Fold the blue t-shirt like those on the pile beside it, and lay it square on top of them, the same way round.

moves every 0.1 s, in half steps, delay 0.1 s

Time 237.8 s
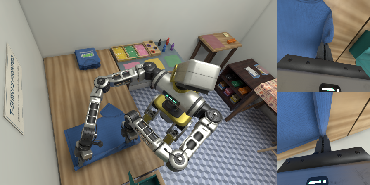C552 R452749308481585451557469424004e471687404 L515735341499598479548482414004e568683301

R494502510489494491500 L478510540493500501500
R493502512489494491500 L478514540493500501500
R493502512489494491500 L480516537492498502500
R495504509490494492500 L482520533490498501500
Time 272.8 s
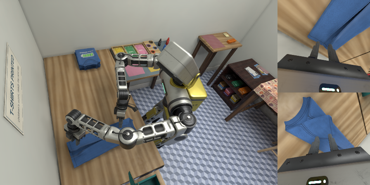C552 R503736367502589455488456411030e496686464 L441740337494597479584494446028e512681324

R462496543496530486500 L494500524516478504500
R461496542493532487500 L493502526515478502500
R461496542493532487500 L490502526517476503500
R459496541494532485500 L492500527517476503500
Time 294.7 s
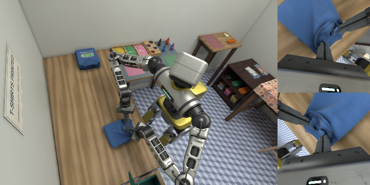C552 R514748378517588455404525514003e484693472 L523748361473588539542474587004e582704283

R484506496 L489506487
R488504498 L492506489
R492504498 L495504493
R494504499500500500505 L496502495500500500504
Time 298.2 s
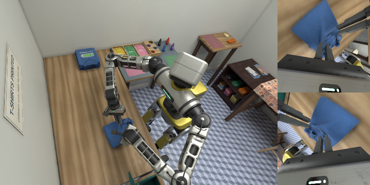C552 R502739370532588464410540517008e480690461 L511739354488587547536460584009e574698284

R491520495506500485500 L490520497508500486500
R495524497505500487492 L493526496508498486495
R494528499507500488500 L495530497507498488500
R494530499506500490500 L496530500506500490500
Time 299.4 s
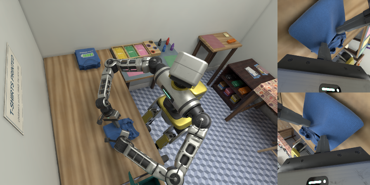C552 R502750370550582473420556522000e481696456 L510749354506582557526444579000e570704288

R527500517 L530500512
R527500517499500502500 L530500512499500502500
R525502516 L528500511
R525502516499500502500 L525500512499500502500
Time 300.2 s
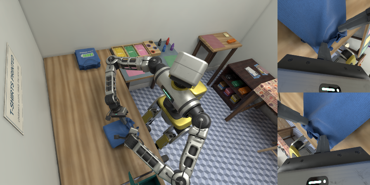C552 R513750377548583472419555522000e482696463 L522750359504583556527445579000e578705285

R524502515 L527502513
R525502516 L527504513
R527502517 L527504513e510496494
R528502516 L529500514
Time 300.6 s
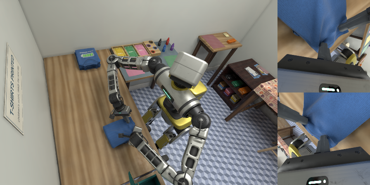C552 R518751380548583472419554522000e483696466 L528750362504583556527445579000e581705284

R526500515 L528500511
R524500515 L526502510
R522502514 L522502510
R519502511 L520502509
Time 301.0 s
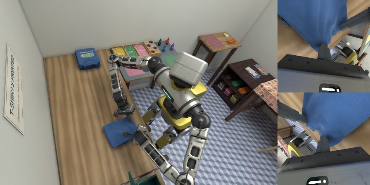C552 R524751383548583472419554522000e484696469 L534750364504583556527445579000e583705283

R518500508 L517502507
R516498509501500498500e499494502 L515500506
R511494509 L512492507501502498500
R509484505 L510484506
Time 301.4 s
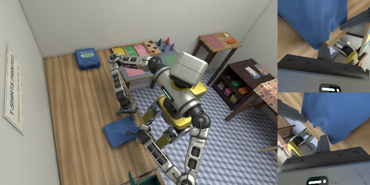C552 R528751386549583473419555522000e485696470 L538751366504583556527445579000e585706282

R507470504 L509470505
R506458506 L509458505
R507450504 L507450504
R505450503 L505452503
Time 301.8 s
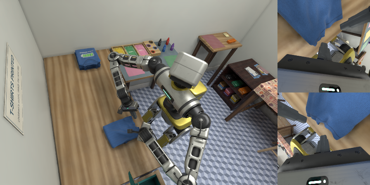C552 R529745387549583473419555522000e484693471 L540745367505583556527445579000e584704282

R502468501 L502470501
hold
hold
hold
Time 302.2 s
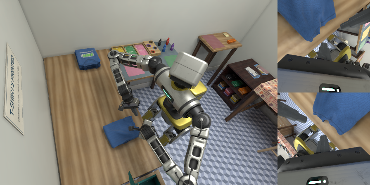C552 R530738387549583473419555522000e484691472 L541738367505583556527445579000e583701281

L500500500 B497500504
B489500515
B478499532
R503498499 B468499548
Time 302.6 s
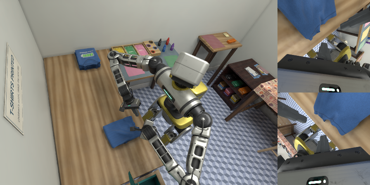C552 R532738387550583474419555521000e484691471 L543738367504583556525445579000e587701282

B460498559
R501500498 L503500499500498500500 B455497566
B453497568
B456497565
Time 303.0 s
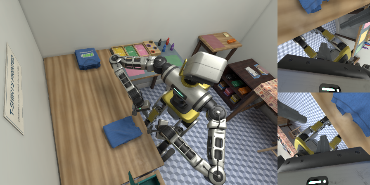C552 R551738387554583484417555505000e487691461 L566738370493583556509445583000e621701292

B462498557
B470499545
B480499530
L498500499 B491499514
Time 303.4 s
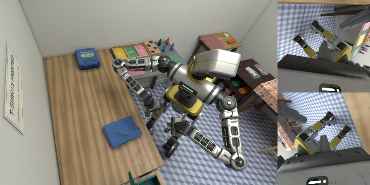C552 R567738390555583492417555491000e493691452 L585738375484583554496445583000e654701309

R497500501
hold
hold
hold
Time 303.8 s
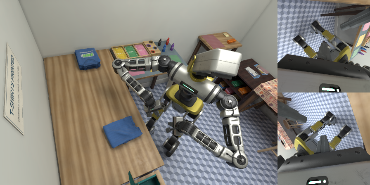C552 R568738390556583493417555490000e493691451 L585738376483583554495445583000e658701311

hold
R482498492501506503514 L490502497499496502514
R463498484502510508508 L482502495495494504508
R453496478503514511500 L476502494494492506500
R446496477504516514503 L474502493494492506504
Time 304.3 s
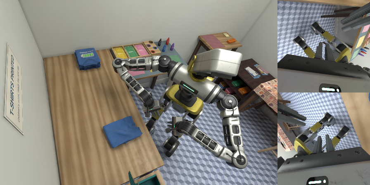C552 R565738389554584492416554493014e493690452 L584738375481583553494445583010e657701311

R441494474504518514500 L470502492492490507500
R438494472503520515505 L466502490492488507505
R434494470503522515500 L464500491492488507500
R431492468504522518505 L465500490491488509505
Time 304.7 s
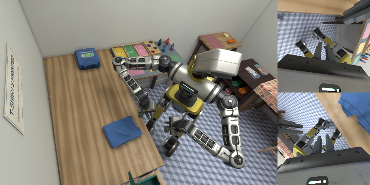C552 R552737383543589487410544507014e493687452 L577739374473585546490450586014e654702311

R430492466505524519500 L460502489490486510500
R430494466505524519505 L459504487490486510505
R431496464505526519500 L458502486490486510500
R434500463504526521506e498482474 L458502486490484510506
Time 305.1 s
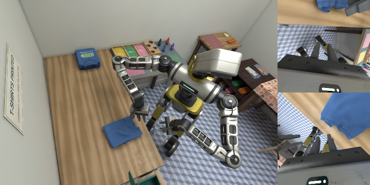C552 R537735376528595484408531524024e492684450 L569739371463586537485456588024e649702312

R436500462505528524500 L457502487490484510500
R441498463505528524505 L456502485488484509505
R445500463504528521500 L456500485488484509500
R450504463504528521506 L457498487490484510506
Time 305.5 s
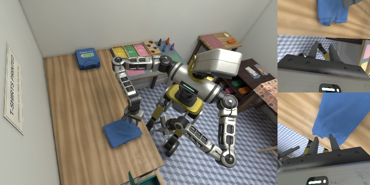C552 R525735368511598484411517542036e492680443 L561739368455585526478461589035e643704313

R456506464504528521500 L457498487490484510500
R462504465504526521505 L458500486488486509505
R467504465504526521500 L458500488488486509500
R471506466504526521504 L459500487490486510504
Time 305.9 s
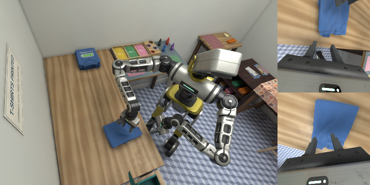C552 R513736359491599488421501562046e494679434 L550739365446583512469467589046e636705315

R478508465505524519500 L461502488491486509500e475502509
R482508467504522518504 L464502487491486509504
R485510469504522518500 L467500489491488509500
R487510470503520515503 L469502490491490509503
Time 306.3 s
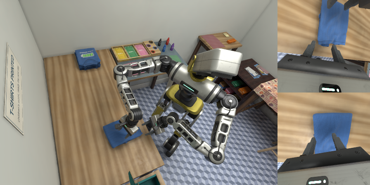C552 R508737352475597495435488575054e497679423 L541739362440580500462472588054e630706317

R489508474504518514500 L472502489492490507500
R489508478504516514503 L474500493494490506503
R493506480502514513500 L479500493494490506500
R494506483501512510500 L482500495494494506500
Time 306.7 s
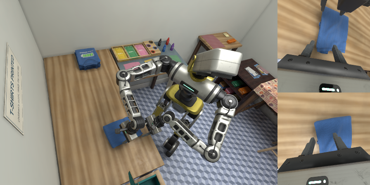C552 R505739346465594502448479583060e502680413 L535740360436576490456475586060e626708320

R496504491502508505500 L489500496496496503500
hold
hold
hold
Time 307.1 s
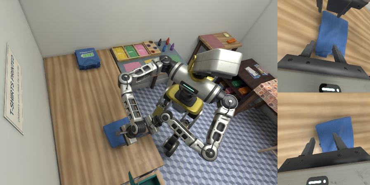C552 R505740344461592505454476586060e505680409 L533740359435575486454476585060e624708321

R497512498498500499500 L498512499498500499500
R494526499497500498500 L496524500495500497500
R493532501495500497500 L496530500495500497500
R493528501495500497500 L497528501495500497500
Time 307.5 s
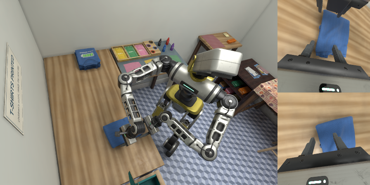C552 R504743344461592504454477586060e504681410 L532742359436575485454478586060e623709322

R496524500497498498500 L497526501495500497500
R497524498497498498500 L496524500495500497500
R497522498497500498500 L496522500497500498500
R496520500497500498500 L497520501497500498500
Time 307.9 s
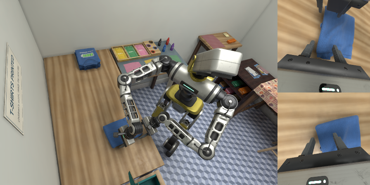C552 R503748344463593501453480586060e504684411 L532747359437576482453482587060e622711324

R497520501497500498500 L497516501496500500500
R497518501 L497516501497500498500
R498514499498500499500 L497514501
R497512498 L497512501498500499500
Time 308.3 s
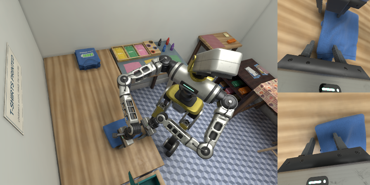C552 R502753344464593499453483587060e503686412 L531752359438576480453485587060e621712325

R498510499498500499500 L497510501
R498510499 L498510499498500499500
R498508499497500501500 L500508500498500499500
R498506499 L500506500498500499500
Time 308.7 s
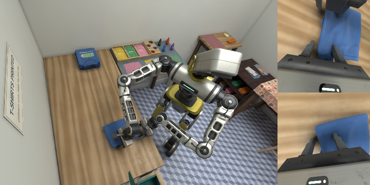C552 R502755343465594498453484587060e503688413 L530754359439576479453487587060e621713326

R499504502498500499500 L500504500
hold
R498504499
hold
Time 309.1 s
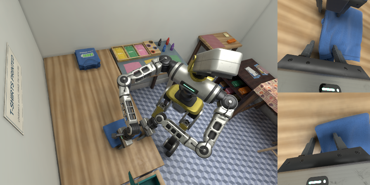C552 R502755343465593497453485587060e503688413 L530755359439576478453487587060e621713326

hold
R497504501503500502503 L497504501502500501503e497496496
R496506503505500503494 L496504503503500502494
R497506505505500503500 L497506505506500501500
R496508507505500503487 L497504505506500501496
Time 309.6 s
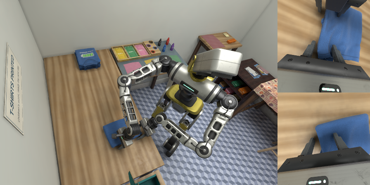C552 R501755344464593498453483587054e504688413 L530755359438576479453486587054e620713326

R496506507 L496504507
R496506507506500501496 L494504510505502503495
R495506509506502501500
R495506509505502503495 L495504509505502503493
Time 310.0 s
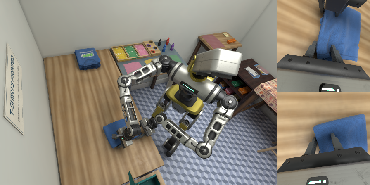C552 R501755344462593501453480586047e504688412 L530755360437575480453484587047e621713326

R492506510507500504500 L495506509508502502500
R493506508508500502494 L496504507508500502496
R494506510508500502500 L495506509507500504500
R496506507507500504496 L494506510507502504494
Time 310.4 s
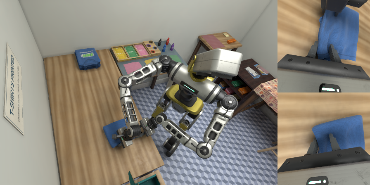C552 R500755345461592504454477586036e505688411 L530755361437575482453481586037e621714326

R496506507509500505500 L493506512510502503500
R494506506510500503495 L493506508510502503495
R493508508511500504500 L495506509510502503500
R493508508510500506495 L493506508509502505495
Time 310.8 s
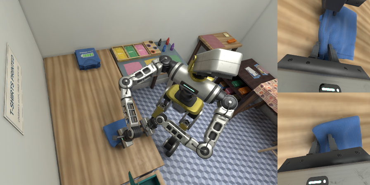C552 R500755346458590509454471584028e506688409 L529755362435574486454476585028e622715326

R492508510512502507500 L493506508510502506500
R492508510515502506495 L494506506512500507495
R491508511513500505500 L493506508515500506500
R491508511507500504494 L492506507517502507495
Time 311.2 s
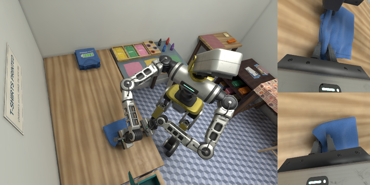C552 R500755347454587516456462581020e508688406 L529755363432572490455468583020e624716326

R491508511 L492508510515502506500
R493506508502500501496 L492506507509500505496
hold
R495504504
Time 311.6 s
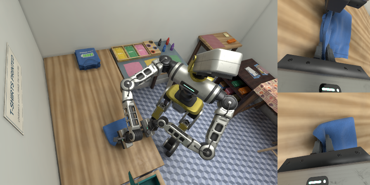C552 R499755348453587517456460581014e508688406 L528755364429570496456460581012e627718326

R496504503503500499493 L496506503502502501494
R496506503503500499493 L496506503502502501494
R497506501500500500495
R497506501500500500495
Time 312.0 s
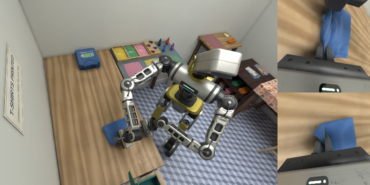C552 R499755349453586519456459580009e508687406 L527755364428570497457459581007e627718326

hold
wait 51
R496498503498500499500 L499498502
R494490506497500498500 L498490503499500497500
R494484510 L495482509497500496500
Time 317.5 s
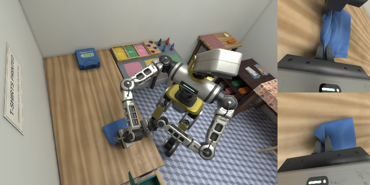C552 R499755349453586518456459580009e508687406 L527755365428570497457459581007e627718326

R494480510497502498500 L494478510497500498500
R494478510 L493478512
R493478512498500499500 L492478510498500499500
R493478512498500499500 L493476512497500498500
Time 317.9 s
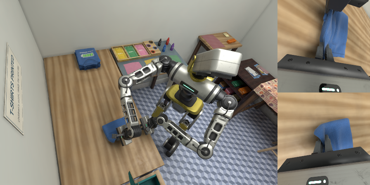C552 R497751351454588516456462581009e505685410 L526751367429571496457461581007e624717327

R493476512497500498500e486480517 L493476512497500498500
R492476514497500498500 L492476514495500497500e475484504
R492478514495500497500 L492476514495500497500e472480505
R491476516493500496500 L491476516493500496500
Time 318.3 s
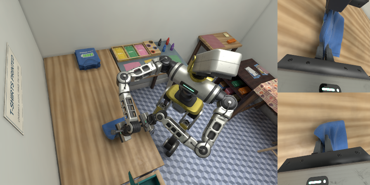C552 R496746354455588514455464582009e502681414 L525745369431572494456464582007e619714328

R490476517493500496500 L490476517493500496500
R488474521493500496500 L489472519493500496500
R487472523491500495500 L488472521491498495500
R487470523490500494500 L487472523490500494500
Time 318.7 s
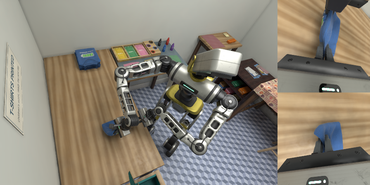C552 R494740358458590509454470584009e498678421 L523740373433573490455470584007e612711330

R487470523490500494500 L487470523490500494500
R490470522490502494500 L488470521489500496500
R490468522490502494500 L488470521489500496500
R491468520490500494500 L492470518490500494500
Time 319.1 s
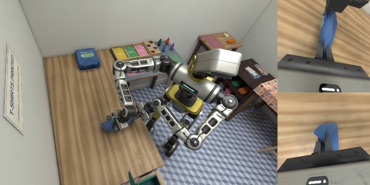C552 R491734363462592502454479586009e494675431 L520734378435575484454478586007e603706334

R493468517490500494500 L493466517490500494500e464456515
R492468514490500494500 L492466514490500494500e466444511
R491466511491500495500 L492466514490500494500e470450513
R493464512491500495500 L493466512491500495500e474452513
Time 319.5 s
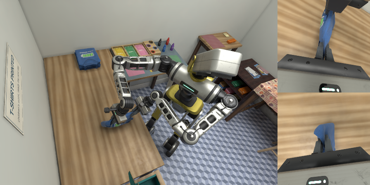C552 R490727366465594496453486587009e492673439 L518727381438576479454486587007e596697338

R493464512491500495500 L496466511491500495500e477450512
R494464510491500495500 L495464509491500495500e479456513
R495464509493500496500 L495464509493500496500e482464515
R496462507493500496500 L495462509493500496500e485460515
